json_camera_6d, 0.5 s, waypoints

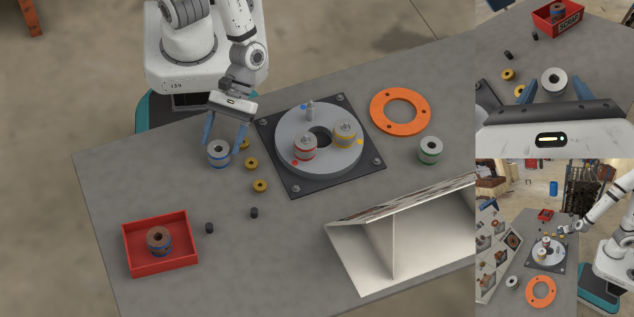R -42 -33 1859, -30 95 10, -92 -31 24, 70. Camera 1559, -2 -56 -83
{"arm": {"position": [-0.042, -0.033, 1.859], "rotation": [-0.264, 0.021, -0.964, -0.918, -0.311, 0.245], "gripper": 0.070}}

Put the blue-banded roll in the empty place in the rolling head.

{"arm": {"position": [-0.047, -0.012, 1.865], "rotation": [-0.264, 0.020, -0.964, -0.918, -0.311, 0.245], "gripper": 0.070}}
